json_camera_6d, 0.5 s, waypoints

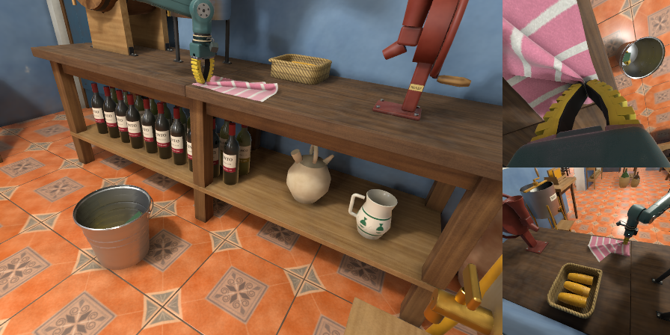R -178 -319 1027, -6 86 51, -63 36 -69, 1. Base. Camera 980, 7 -85 -51
{"arm": {"position": [-0.178, -0.319, 1.027], "rotation": [0.775, 0.365, -0.515, -0.628, 0.364, -0.688], "gripper": 0.001}, "base": [0.000, 0.000, 0.000]}

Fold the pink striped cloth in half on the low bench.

{"arm": {"position": [-0.178, -0.319, 1.027], "rotation": [0.775, 0.365, -0.515, -0.628, 0.364, -0.688], "gripper": 0.005}, "base": [0.000, 0.000, 0.000]}
